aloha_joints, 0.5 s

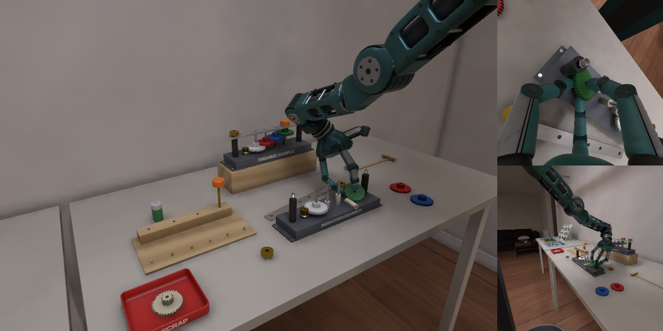R joints -7 39 31 -38 -96 -110, 428 -24 853, -61 -5 -79, -27 95 14, 25, tips 0 -21 153, 17 10 153, -18 10 152. Torso joints 778. Base. Camera -151 546 1257, 83 -39 -40, -44 -90 -3
[-0.117, 0.673, 0.549, -0.665, -1.683, -1.927, 0.17, 0.000, -0.021, 0.153, 0.017, 0.010, 0.153, -0.018, 0.010, 0.152, 0.778, 0.000, 0.000, 0.000]

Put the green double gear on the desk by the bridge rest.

[-0.117, 0.673, 0.549, -0.665, -1.683, -1.927, 0.00, 0.000, -0.011, 0.153, 0.010, 0.006, 0.153, -0.009, 0.005, 0.153, 0.778, 0.000, 0.000, 0.000]
